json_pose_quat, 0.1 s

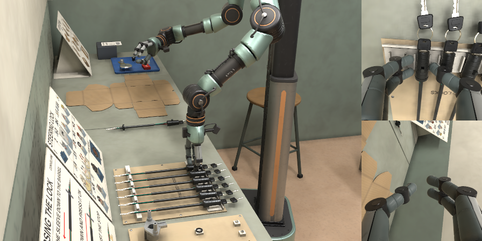R 508 -40 199, 47 86 -21, -1 24 97, 16, tips 0 -17 145, 12 16 147, -12 16 147. L 228 592 32, 0 0 -100, -30 95 0, 24, tips 0 21 145, 12 -21 147, -12 -20 147. Base. Camera 174 1969 804, 7 -91 -41, -100 -8 1
{"right": {"position": [0.508, -0.040, 0.199], "rotation": [0.192, 0.145, 0.765, 0.597], "gripper": 0.016, "thumb": [0.000, -0.017, 0.145], "index": [0.012, 0.016, 0.147], "middle": [-0.012, 0.016, 0.147]}, "left": {"position": [0.228, 0.592, 0.032], "rotation": [0.001, -0.153, 0.988, 0.001], "gripper": 0.024, "thumb": [0.000, 0.021, 0.145], "index": [0.012, -0.021, 0.147], "middle": [-0.012, -0.020, 0.147]}, "base": [0.000, 0.000, 0.000]}

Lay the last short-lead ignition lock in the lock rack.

{"right": {"rotation": [0.192, 0.146, 0.764, 0.598], "thumb": [0.000, -0.017, 0.146], "middle": [-0.012, 0.016, 0.146]}, "left": {"position": [0.228, 0.592, 0.044], "gripper": 0.025, "middle": [-0.012, -0.021, 0.147]}}
